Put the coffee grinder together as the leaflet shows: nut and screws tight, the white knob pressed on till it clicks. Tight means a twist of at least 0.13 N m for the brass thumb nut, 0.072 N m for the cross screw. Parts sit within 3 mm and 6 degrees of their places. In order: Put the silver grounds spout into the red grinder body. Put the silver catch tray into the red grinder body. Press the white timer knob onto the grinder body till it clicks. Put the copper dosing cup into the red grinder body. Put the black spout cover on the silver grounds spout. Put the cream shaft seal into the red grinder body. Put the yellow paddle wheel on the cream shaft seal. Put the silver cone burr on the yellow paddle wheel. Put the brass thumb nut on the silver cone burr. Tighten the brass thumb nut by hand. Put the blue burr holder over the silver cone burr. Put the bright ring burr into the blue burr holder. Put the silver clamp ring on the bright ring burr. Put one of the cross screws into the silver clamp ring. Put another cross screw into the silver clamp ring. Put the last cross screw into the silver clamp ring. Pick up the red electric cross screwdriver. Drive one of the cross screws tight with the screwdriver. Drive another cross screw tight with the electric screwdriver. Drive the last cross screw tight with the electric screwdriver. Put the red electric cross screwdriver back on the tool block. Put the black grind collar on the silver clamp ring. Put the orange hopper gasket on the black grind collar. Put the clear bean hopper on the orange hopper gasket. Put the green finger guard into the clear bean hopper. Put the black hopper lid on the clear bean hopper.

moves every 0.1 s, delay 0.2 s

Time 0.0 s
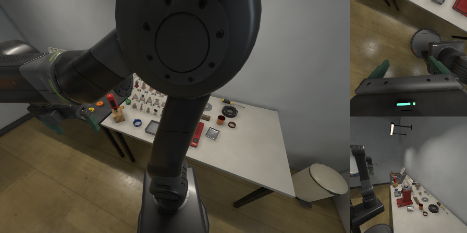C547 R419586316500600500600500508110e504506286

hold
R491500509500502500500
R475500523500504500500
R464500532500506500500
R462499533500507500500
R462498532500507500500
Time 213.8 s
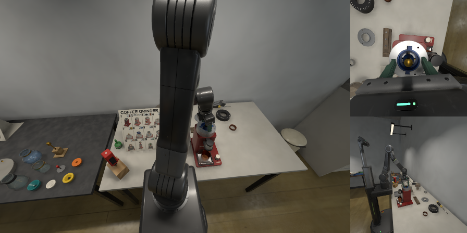C547 R548643368522597505525499403069e506511320

R496471505499496502500
R495473511498492503500
R495482517498488504500
R496491520497485506500
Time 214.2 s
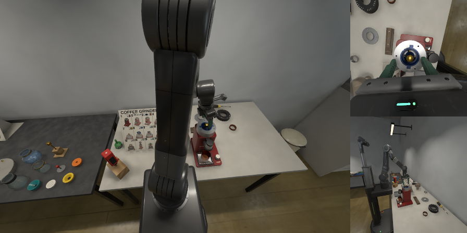C547 R547631370519598505532499405069e503508311

R496496522497485506500
R496497522497485506500
R496496521497485506500
R497496522497485506500
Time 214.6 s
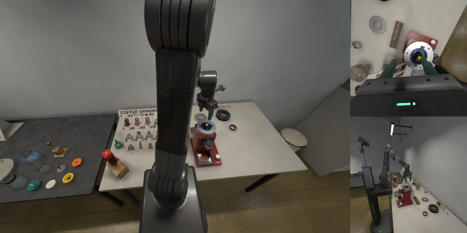C547 R545629380510599504553498415069e505510316

R495500524497485505500
R493505527498485504500
R490512531499484502500
R487517535500484501500
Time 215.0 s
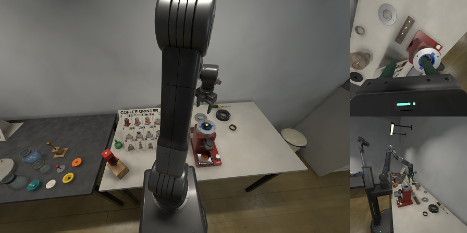C547 R543629391501600501571500430069e507513326

R485519538501485500500
R484520538501485500500
R483521538501485500500
R483522538501485500500
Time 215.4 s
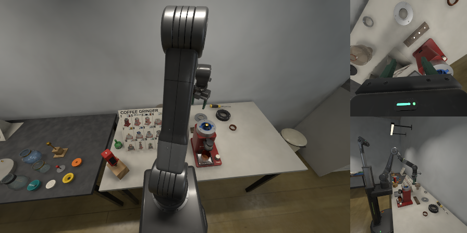C547 R538636405500600501584500446069e507518337

R484520538501485500500
R485518537502485500500
R485518536502485500500
R485520536501485499500
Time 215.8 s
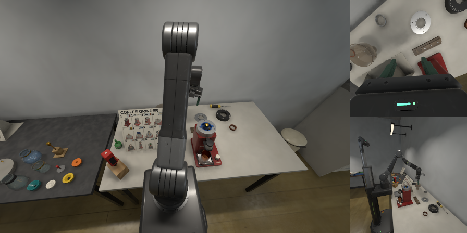C547 R530647424500600502595501470069e505530355

R484521537501485499500
R484522537501485500500
R485523536501485500500
R486525533502485500500
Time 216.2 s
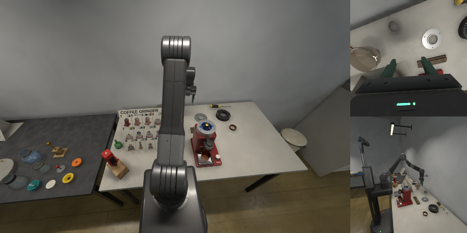C547 R523656441500600503600500493069e502543368

R487529528502490500500
R488533523
R489538520
R491540517
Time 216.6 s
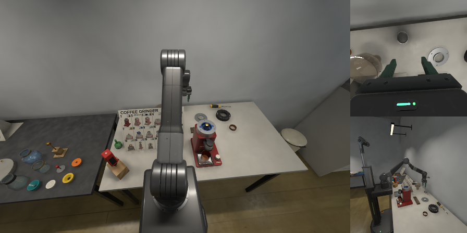C547 R518670454500600504600500508069e499557379

R492536515
R493531512
R494526509
R495522507
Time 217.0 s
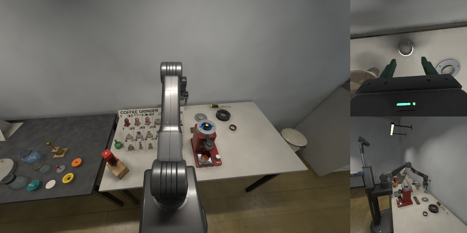C547 R514686462500600504600500508069e497572386

R496516506
R498511504
R499505502
hold
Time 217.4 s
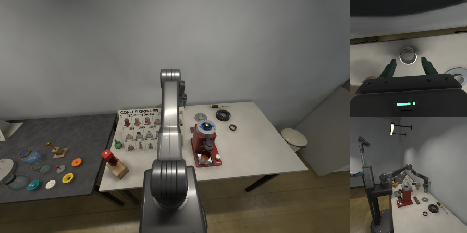C547 R512694464500600504600500508069e496580389

hold
hold
hold
hold
